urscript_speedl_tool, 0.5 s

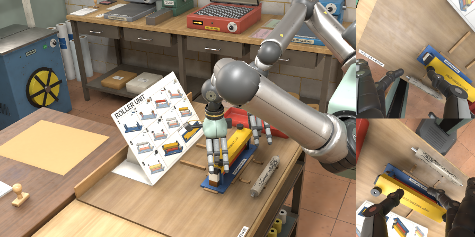R 236 802 1310, -1 100 1, 14 1 -99, 49, tips 0 -34 144, 23 102 130, 0 32 146, -23 103 129. L 79 781 1136, 0 100 0, -5 0 100, 50, tips 0 34 144, 23 -100 132, 0 -33 146, -23 -102 129. Base. Camera 1825, -3 49 87, 100 5 0

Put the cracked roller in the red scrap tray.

speedl(in_tool([0.018, 0.177, 0.064, 0.01, 0.00, -1.44]), a=5) # right
rq_move(154) # right
set_thumb([0.000, 0.000, 0.000]) # right
set_index([0.000, 0.000, 0.000]) # right
set_middle([0.000, 0.000, 0.000]) # right
set_ring([0.000, 0.000, 0.000]) # right
speedl(in_tool([0.074, -0.140, -0.031, 0.00, 0.00, -1.22]), a=5) # left
rq_move(154) # left
set_thumb([0.000, 0.000, 0.000]) # left
set_index([0.000, 0.000, 0.000]) # left
set_middle([0.000, 0.000, 0.000]) # left
set_ring([0.000, 0.000, 0.000]) # left
set_base([0.000, 0.000, 0.000])
